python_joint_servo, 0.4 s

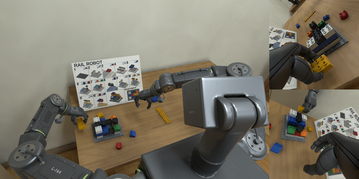R joints 110 42 -111 115 83 -43 28, 489 -58 155, 0 -1 -100, 64 77 -1, 41, tips 13 13 105, 20 66 105, 5 67 105, -8 34 55, -18 33 50. L joints 78 49 -84 67 120 -72 -76, 569 268 64, 0 0 -100, -7 100 0, 26, tips 13 -20 104, 20 -58 105, 5 -58 105, -8 -34 50, -18 -33 45. Torso joints 640. Base. Camera -57 245 789, 70 -32 -64, -38 -92 4
right.servo_j([1.919, 0.736, -1.941, 2.012, 1.451, -0.754, 0.490])
right.gripper.move(0.041)
right.move_thumb(0.013, 0.013, 0.105)
right.move_index(0.020, 0.066, 0.105)
right.move_middle(0.005, 0.067, 0.105)
right.move_ring(-0.008, 0.034, 0.055)
right.move_little(-0.018, 0.033, 0.050)
left.servo_j([1.354, 0.864, -1.458, 1.173, 2.089, -1.258, -1.328])
left.gripper.move(0.026)
left.move_thumb(0.013, -0.020, 0.104)
left.move_index(0.020, -0.058, 0.105)
left.move_middle(0.005, -0.058, 0.105)
left.move_ring(-0.008, -0.034, 0.050)
left.move_little(-0.018, -0.033, 0.045)
torso.move(0.640)
base.move(0.000, 0.000, 0.000)

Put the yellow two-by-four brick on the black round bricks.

right.servo_j([1.919, 0.737, -1.941, 2.014, 1.450, -0.754, 0.492])
right.move_index(0.019, 0.066, 0.105)
right.move_little(-0.018, 0.033, 0.049)
left.servo_j([1.374, 0.939, -1.464, 1.313, 2.044, -1.148, -1.111])
left.gripper.move(0.011)
left.move_thumb(0.016, -0.047, 0.096)
left.move_index(0.019, -0.045, 0.101)
left.move_middle(0.005, -0.045, 0.100)
left.move_ring(-0.008, -0.035, 0.047)
left.move_little(-0.018, -0.034, 0.043)
